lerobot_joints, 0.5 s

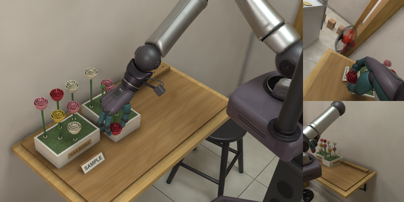R joints -12 59 58 104 -79 19 23, 299 466 947, 1 0 -100, 1 100 0, 35, tips 15 22 124, 24 72 126, 6 72 126, -10 41 57, -22 41 52. Torso joints 757. Base. Camera -476 985 1848, 58 -49 -65, -59 -80 7
{"j1.pos": -12.1, "j2.pos": 59.2, "j3.pos": 58.2, "j4.pos": 104.1, "j5.pos": -79.2, "j6.pos": 19.5, "j7.pos": 23.1, "grip.pos": 36, "thumb_x.pos": 14.9, "thumb_y.pos": 22.4, "thumb_z.pos": 124.3, "index_x.pos": 23.6, "index_y.pos": 72.1, "index_z.pos": 125.6, "middle_x.pos": 5.8, "middle_y.pos": 71.8, "middle_z.pos": 125.6, "ring_x.pos": -9.6, "ring_y.pos": 41.2, "ring_z.pos": 57.4, "little_x.pos": -21.5, "little_y.pos": 40.7, "little_z.pos": 52.3, "t1.pos": 757.2, "forward.pos": 0.0, "left.pos": 0.0, "turn_left.pos": 0.0}

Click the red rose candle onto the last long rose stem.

{"j1.pos": 3.9, "j2.pos": 62.5, "j3.pos": 78.8, "j4.pos": 94.2, "j5.pos": -57.9, "j6.pos": 41.2, "j7.pos": -7.8, "grip.pos": 21, "thumb_x.pos": 15.8, "thumb_y.pos": 36.8, "thumb_z.pos": 121.3, "index_x.pos": 22.8, "index_y.pos": 65.2, "index_z.pos": 124.4, "middle_x.pos": 5.6, "middle_y.pos": 64.0, "middle_z.pos": 123.5, "ring_x.pos": -10.6, "ring_y.pos": 42.9, "ring_z.pos": 55.7, "little_x.pos": -21.5, "little_y.pos": 41.7, "little_z.pos": 51.4, "t1.pos": 756.8, "forward.pos": 0.0, "left.pos": 0.0, "turn_left.pos": 0.0}
